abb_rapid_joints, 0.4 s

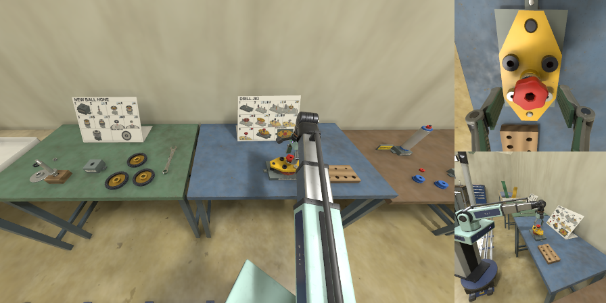R joints -22 102 108 108 -1 -102 74, 665 242 125, 0 -1 -100, 79 61 0, 70. Torso joints 574. Base. Camera 22 216 716, 58 40 -71, 56 -83 0
MoveAbsJ [-21.7,101.8,107.9,107.9,-0.5,-101.9,73.8], vmax, fine, tool0;
g_MoveTo 70.0;
Set_torso [574.3];
Set_base [0.0,0.0,0.0];

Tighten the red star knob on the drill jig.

MoveAbsJ [-21.7,101.8,106.8,106.8,-0.8,-101.3,17.0], vmax, fine, tool0;
